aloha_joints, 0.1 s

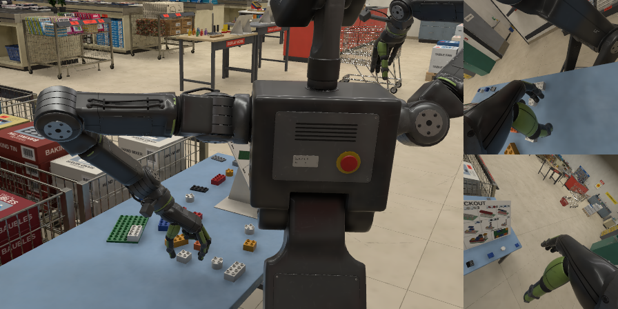R joints -19 137 37 104 110 -59 44, 478 -248 495, 0 0 -100, 100 0 0, 96, tips 15 -12 123, 21 106 124, 4 106 125, -13 107 122, -28 104 102. L joints 65 107 -125 135 101 -29 -89, 109 295 79, 0 1 -100, -6 100 1, 56, tips 15 -12 124, 24 -83 126, 6 -82 126, -10 -40 66, -21 -39 60. Torso joints 468. Base. Camera -939 169 748, 94 1 -35, 2 -100 2
[1.138, 1.874, -2.187, 2.351, 1.760, -0.512, -1.550, 0.58, 0.015, -0.012, 0.124, 0.024, -0.083, 0.126, 0.006, -0.082, 0.126, -0.010, -0.040, 0.066, -0.021, -0.039, 0.060, -0.325, 2.386, 0.649, 1.823, 1.919, -1.033, 0.769, 1.00, 0.015, -0.012, 0.123, 0.021, 0.106, 0.124, 0.004, 0.106, 0.125, -0.013, 0.107, 0.122, -0.028, 0.104, 0.102, 0.468, 0.000, 0.000, 0.000]

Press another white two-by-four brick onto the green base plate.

[1.086, 1.610, -2.124, 2.407, 1.454, -0.533, -1.235, 0.52, 0.015, -0.015, 0.124, 0.024, -0.078, 0.126, 0.006, -0.078, 0.126, -0.010, -0.041, 0.066, -0.021, -0.039, 0.060, -0.325, 2.385, 0.650, 1.822, 1.920, -1.034, 0.767, 1.00, 0.015, -0.012, 0.123, 0.021, 0.106, 0.124, 0.004, 0.106, 0.125, -0.013, 0.107, 0.122, -0.028, 0.104, 0.102, 0.467, 0.000, 0.000, 0.000]
